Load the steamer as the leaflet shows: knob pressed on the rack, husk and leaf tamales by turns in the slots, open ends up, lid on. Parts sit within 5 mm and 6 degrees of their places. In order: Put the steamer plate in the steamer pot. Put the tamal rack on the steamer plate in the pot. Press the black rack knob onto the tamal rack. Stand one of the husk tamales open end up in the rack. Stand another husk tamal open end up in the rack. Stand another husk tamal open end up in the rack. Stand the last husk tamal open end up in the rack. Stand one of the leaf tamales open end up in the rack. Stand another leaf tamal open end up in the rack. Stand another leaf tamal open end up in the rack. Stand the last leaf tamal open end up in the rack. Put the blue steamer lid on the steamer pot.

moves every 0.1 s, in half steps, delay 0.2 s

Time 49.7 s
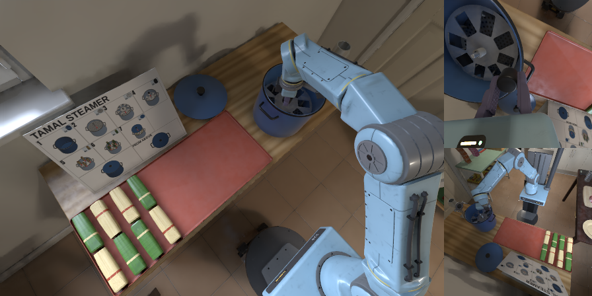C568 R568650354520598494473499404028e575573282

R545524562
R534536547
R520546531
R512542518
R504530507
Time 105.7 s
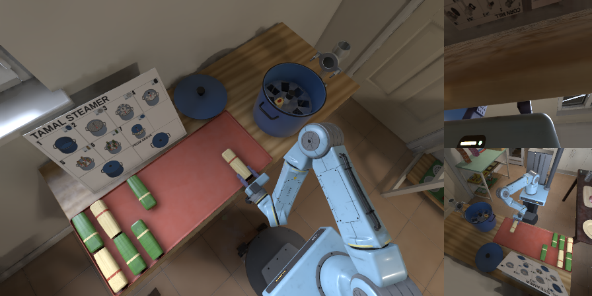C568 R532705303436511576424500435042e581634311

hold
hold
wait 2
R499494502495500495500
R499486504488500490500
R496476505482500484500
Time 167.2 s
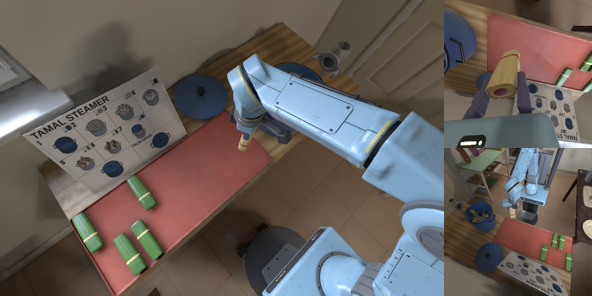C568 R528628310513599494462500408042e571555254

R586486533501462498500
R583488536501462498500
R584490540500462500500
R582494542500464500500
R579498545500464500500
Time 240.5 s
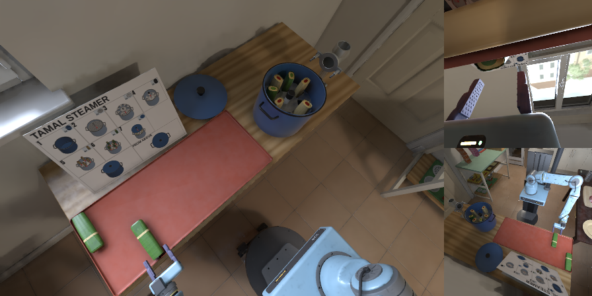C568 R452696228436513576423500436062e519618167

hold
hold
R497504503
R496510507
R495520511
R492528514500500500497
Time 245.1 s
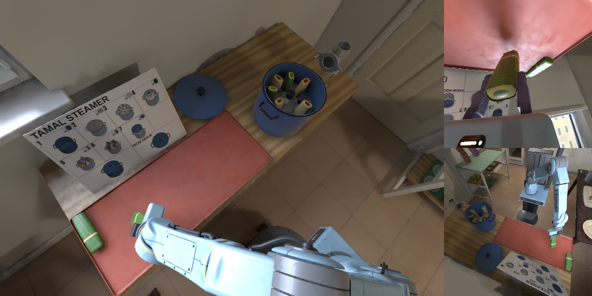C568 R453676254460591510474500403042e534574235

R581460552497502489500
R581458552497502489500
R581460552497504489500
R583460552497506489500
R581458552497506489500
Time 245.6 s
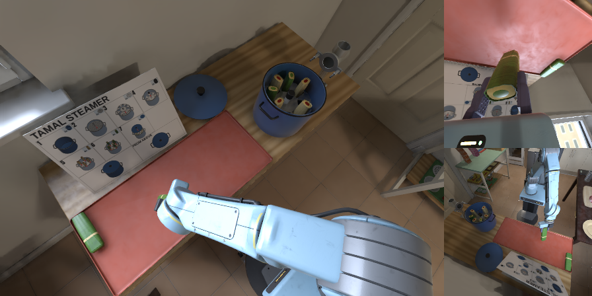C568 R472665267470595508473500404042e547564241

R578456553495508488500
R577452557496510486500
R575452559496510486500
R573452558496512486500
R572450562494514486500
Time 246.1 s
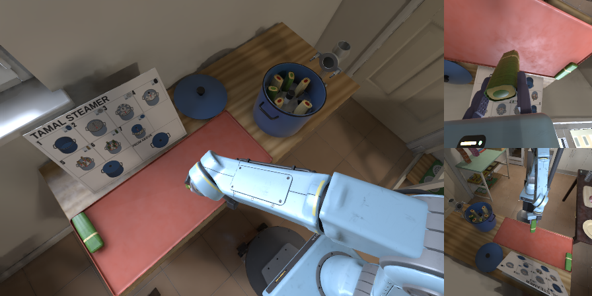C568 R496651283482598506465500406042e564555245

R570452561494516486500
R569454563494518484500
R571456566492520483500
R570458570492520485500
R568464569492522485500
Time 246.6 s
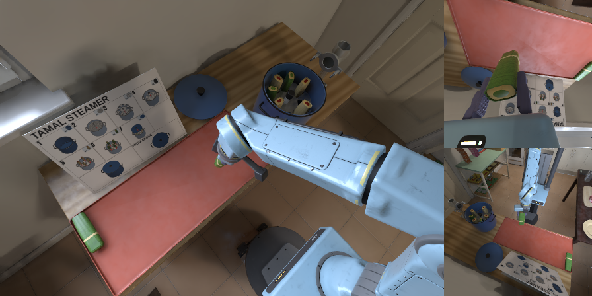C568 R514640298495600503454500411042e570553247

R569464571490524485500
R569468573491526487500
R567472573493526490500
R571474572495528495500
R574478569499528498500
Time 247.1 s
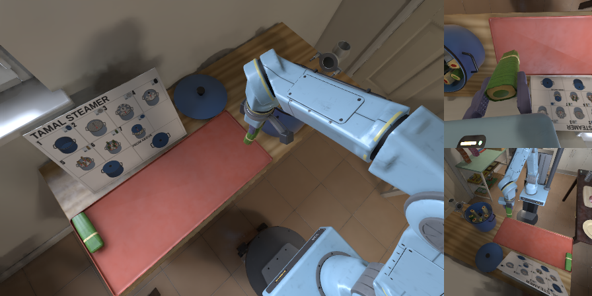C568 R532630317508599493436500423042e573555256

R577482567501530498500
R575486565502530499500
R578492570502532501500
R576494569500532500500
R559498556500528500500
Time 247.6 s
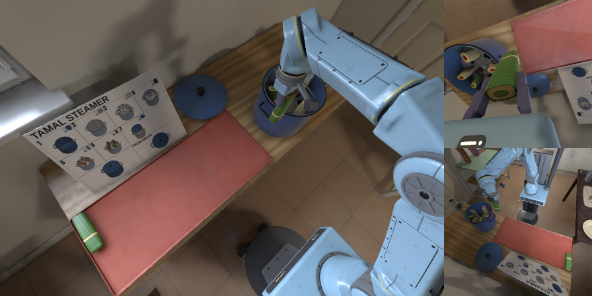C568 R554624337508599489416501446042e579561269

R541500539501520498500
R520498518501510498500
R507498506
R500500500
hold
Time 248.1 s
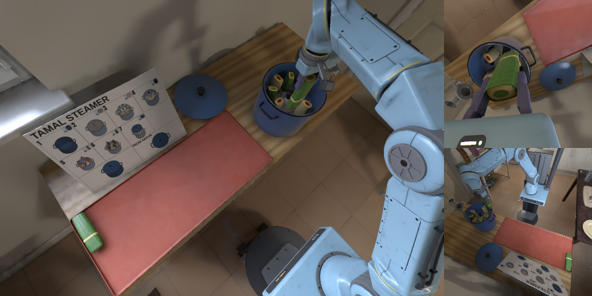C568 R566623348507599488407502462042e581565276

R502500501
R507500506502504501500
R513500512502510501500
R523502521502518501500
R533504530502524501500
R542504537502528501500
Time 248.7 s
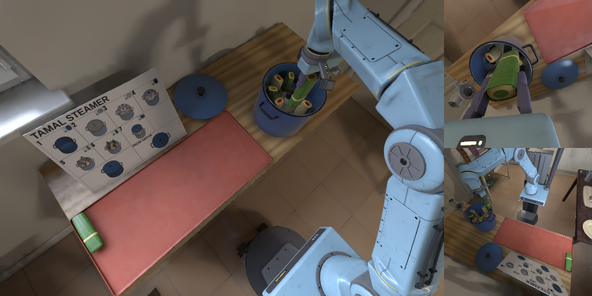C568 R567623350506599488406502466042e582566276

R544502537504530501500
R544504537504530501500
R544504537504530501500
R543506539502530501500
R543504539502530501500
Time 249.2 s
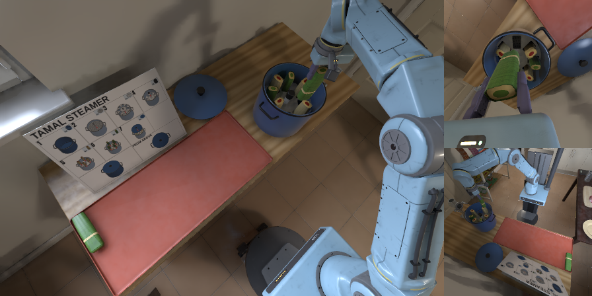C568 R579625360502599490400501494042e587572285

R543508539502526501500
R544512537502522501500
R540524536499514502500
R534538533
R526552526498502499500
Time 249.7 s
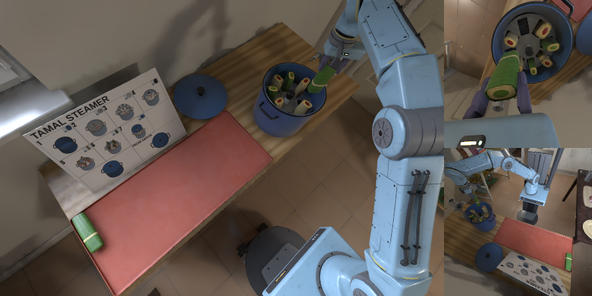C568 R591627371499600491402500518042e593582295

R513558514496500499500
R504562507
R503566505498500499500
R499562502498500499500
R499560502496500499500
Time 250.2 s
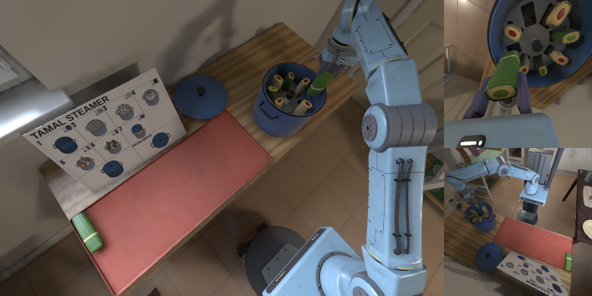C568 R595641376498599489402501519042e595589300

R499546502
R500528500
R499510498
hold
hold
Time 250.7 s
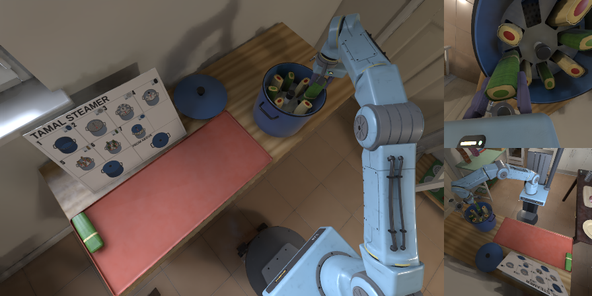C568 R595654376499599487402501519042e594593302

hold
R499500502
hold
R498504501
R498506501
R498508501
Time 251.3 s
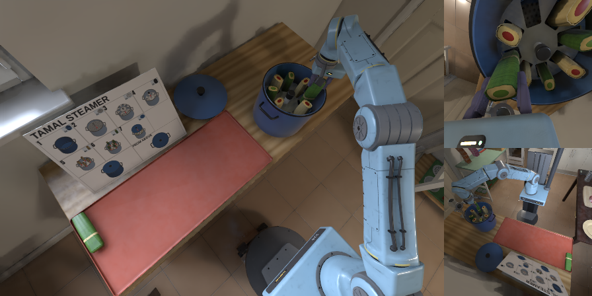C568 R595655376499599487402501519042e594594302

R500508500
R500510500
R500510500
R500510500
R500510500
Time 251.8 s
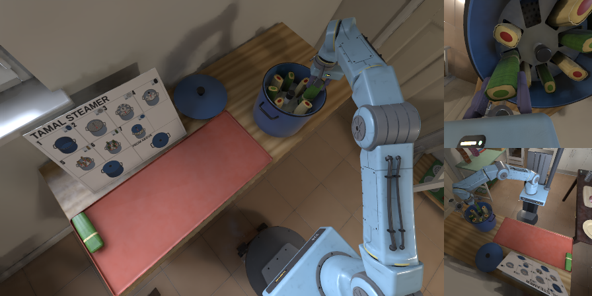C568 R595658377499599487402501519042e593595303

R500510500
R500510500
R500510500
R500510500
R501510498
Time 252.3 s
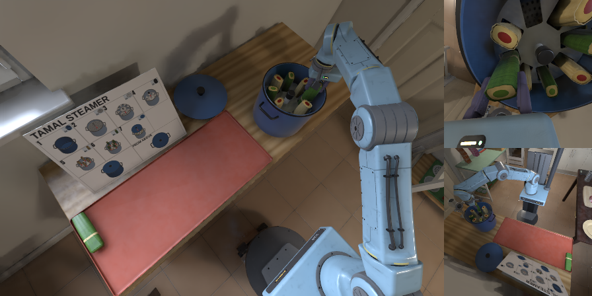C568 R595660377499599487402501519042e593595303

R501512498
R500512500
R500510500
R502510501
R502510501
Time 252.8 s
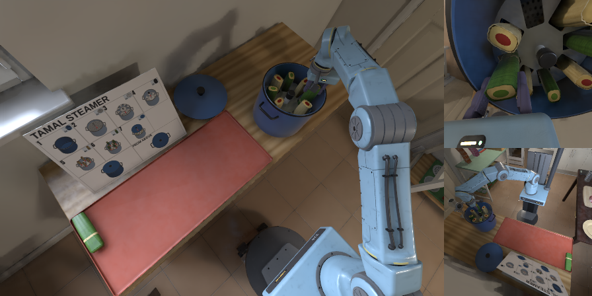C568 R595664377499599487402501519042e593596303

R502510501
R501508498
R501510498
R500510500
R502510501
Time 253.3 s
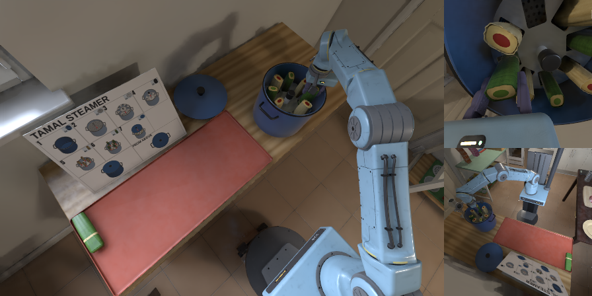C568 R595667376499599487402501519042e593597304

R502510501
R500510500
R500510500
R500510500
R502510501
